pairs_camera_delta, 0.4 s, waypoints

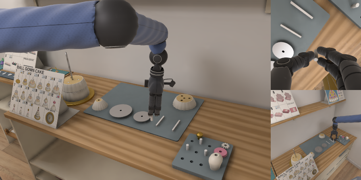R 83 97 1132, -5 90 43, -2 43 -90, 4, tips 0 -14 177, 15 11 178, -15 14 178. Base. Camera 788, -10 -87 -49

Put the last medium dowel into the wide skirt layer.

position x=-63 y=-42 z=+68 rotation rx=-1.2 ry=-11.2 rz=-6.1 grip=-2 thumb thumb_x=+0 thumb_y=+2 thumb_z=-1 index index_x=+0 index_y=+1 index_z=+0 middle middle_x=+0 middle_y=-2 middle_z=-1
